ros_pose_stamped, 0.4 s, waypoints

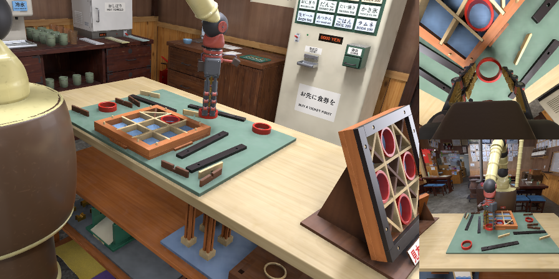R 658 -151 91, 0 0 -100, 72 69 0, 67. Base. Camera -249 -889 507, 71 56 -42, 65 -76 8
pose: {position: {x: 0.6584, y: -0.1513, z: 0.0913}, orientation: {x: 0.394, y: 0.919, z: 0.000, w: 0.000}}
gripper: {position: 0.0672}
base: {forward: 0.0000, left: 0.0000, turn_left: 0.000}

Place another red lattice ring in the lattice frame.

pose: {position: {x: 0.5173, y: -0.1463, z: 0.1000}, orientation: {x: 0.474, y: 0.881, z: -0.002, w: -0.003}}
gripper: {position: 0.0593}
